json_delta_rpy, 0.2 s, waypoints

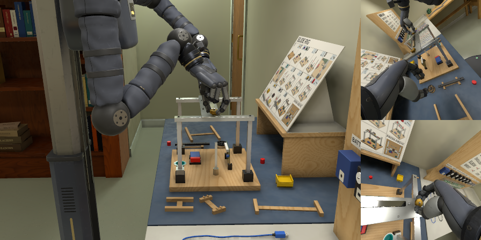R 363 -117 1076, 0 0 -100, 87 -50 0, 17, tips 15 30 124, 24 61 125, 7 63 125, -10 43 56, -22 42 51. L 358 261 1042, 2 -14 -99, -14 98 -14, 33, tips 15 -23 124, 23 -70 125, 6 -71 125, -10 -40 66, -22 -39 59. Base. Camera 251 -1112 1362, 1 95 -30, 100 -2 -2

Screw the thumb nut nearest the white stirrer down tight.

{"right": {"position": {"x": -0.2, "y": 0.4, "z": 0.8}, "rotation": {"roll": 0.0, "pitch": -0.1, "yaw": 0.0}, "grip": 0.20, "thumb": {"thumb_x": 0.1, "thumb_y": -1.7, "thumb_z": 0.0}, "index": {"index_x": 0.1, "index_y": 1.8, "index_z": -0.1}, "middle": {"middle_x": 0.0, "middle_y": 1.7, "middle_z": 0.0}, "ring": {"ring_x": -0.1, "ring_y": 0.3, "ring_z": -0.1}, "little": {"little_x": 0.4, "little_y": 0.0, "little_z": -0.1}}, "left": {"position": {"x": -0.2, "y": 0.3, "z": 0.0}, "thumb": {"thumb_x": 0.2, "thumb_y": -0.6, "thumb_z": 0.0}, "index": {"index_x": 0.0, "index_y": 0.8, "index_z": 0.0}, "middle": {"middle_x": 0.0, "middle_y": -0.1, "middle_z": 0.0}, "ring": {"ring_x": 0.0, "ring_y": 0.0, "ring_z": 0.1}, "little": {"little_x": 0.3, "little_y": -0.1, "little_z": -0.6}}}
